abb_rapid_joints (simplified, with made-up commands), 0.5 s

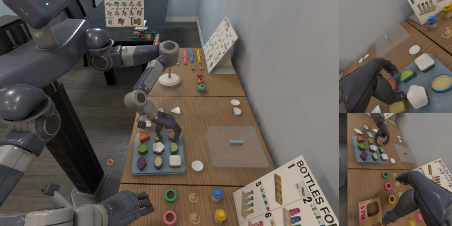R joints 85 79 -63 94 109 -93 -48, 401 -361 214, 0 0 -100, 50 86 0, 96, tips 15 -12 123, 21 106 124, 4 106 125, -13 107 122, -28 104 102. L joints 16 87 -103 114 47 -94 115, 419 32 84, 3 -1 -100, -97 -24 -2, 50, tips 15 -15 124, 24 -79 125, 6 -80 126, -9 -40 65, -21 -39 59. Torso joints 491. Camera 564 -514 759, -17 71 -68, 97 22 -2
T_ROB_R: MoveAbsJ [84.7,78.7,-63.3,94.0,109.1,-93.3,-47.7], v10, fine, tool0;
T_ROB_R: g_MoveTo 96.0;
T_ROB_R: Set_thumb [15.0,-12.0,123.1];
T_ROB_R: Set_index [21.1,105.6,124.2];
T_ROB_R: Set_middle [4.0,106.2,125.3];
T_ROB_R: Set_ring [-12.5,106.7,121.6];
T_ROB_R: Set_little [-28.1,104.4,102.2];
T_ROB_L: MoveAbsJ [16.2,87.5,-102.8,114.0,46.8,-94.4,114.8], v10, fine, tool0;
T_ROB_L: g_MoveTo 49.5;
T_ROB_L: Set_thumb [15.3,-15.2,124.4];
T_ROB_L: Set_index [23.9,-79.4,125.5];
T_ROB_L: Set_middle [6.3,-80.1,125.5];
T_ROB_L: Set_ring [-9.5,-40.2,65.2];
T_ROB_L: Set_little [-21.4,-39.3,59.0];
Set_torso [490.6];

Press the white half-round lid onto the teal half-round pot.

T_ROB_R: MoveAbsJ [84.8,78.5,-63.4,94.0,108.9,-93.3,-47.9], v10, fine, tool0;
T_ROB_L: MoveAbsJ [31.0,89.7,-104.1,109.6,45.7,-80.3,100.1], v200, fine, tool0;
T_ROB_L: g_MoveTo 49.3;
T_ROB_L: Set_thumb [15.3,-14.5,124.4];
T_ROB_L: Set_index [23.9,-79.8,125.2];
T_ROB_L: Set_middle [6.3,-78.6,125.1];
T_ROB_L: Set_ring [-9.5,-40.3,65.8];
T_ROB_L: Set_little [-21.2,-39.3,59.3];
